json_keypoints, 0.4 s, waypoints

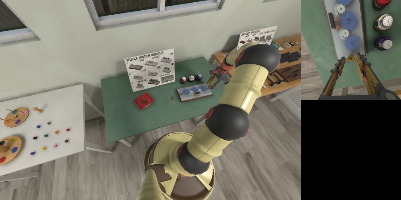R 566 -400 88, 0 0 -100, 100 3 0, 41. Base. Camera 43 180 887, 47 -4 -88, -9 -100 0
{"arm": {"points": [566.0, -399.6, 208.3, 535.8, -400.8, 88.3, 596.3, -399.2, 88.4]}, "base": [0.0, 0.0, 0.000]}

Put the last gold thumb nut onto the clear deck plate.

{"arm": {"points": [565.1, -396.6, 232.9, 535.0, -399.4, 112.9, 595.3, -394.4, 113.0]}, "base": [0.5, 1.1, 0.000]}
